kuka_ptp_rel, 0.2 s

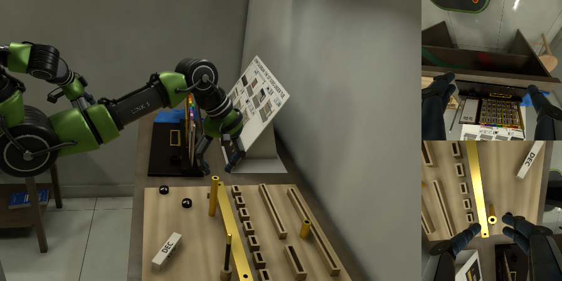R joints -22 13 98 -14 -74 -158, 565 -48 958, -3 0 -100, -100 0 3, 36, tips 0 -27 146, 12 26 147, -12 26 147. L joints 5 -55 135 -46 -58 -67, 232 295 922, 48 0 -88, 0 100 -1, 126, tips 0 72 146, 12 -71 147, -12 -71 147. Torso joints 717. Base. Camera 413 -757 1423, 16 86 -48, 99 -14 7

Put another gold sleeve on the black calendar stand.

R: PTP_REL {A1 0.00, A2 -0.21, A3 -0.53, A4 -0.05, A5 0.72, A6 0.18}
R: GRIP(35.8)
L: GRIP(125.4)
